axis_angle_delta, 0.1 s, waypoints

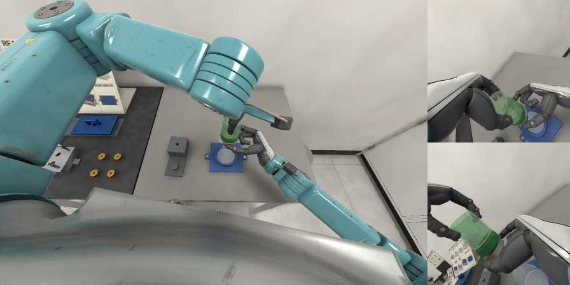R 374 2 152, 0 100 0, 100 0 0, 32, tips 16 15 124, 16 78 125, 6 45 63. L 372 7 237, 1 0 -100, -100 3 -1, 48, tips 15 -17 124, 22 -79 125, 4 -80 125. Base. Head 11 59. Camera 121 12 539, 50 9 -86, 18 -98 0

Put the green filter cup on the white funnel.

right position: 0.0 0.0 -0.1; rotation: -0.86 -0.29 -0.42 0.2; gripper: 1.7; thumb: 0.1 1.9 -0.3; index: 0.2 -1.8 -0.3; middle: 0.0 0.0 0.0
left position: -0.2 0.0 -0.2; rotation: -0.01 0.05 -1.00 9.5; gripper: 3.3; thumb: 0.3 -3.5 -1.0; index: -0.1 2.0 -0.4; middle: 0.0 1.6 -0.4
head: -0.7 0.0
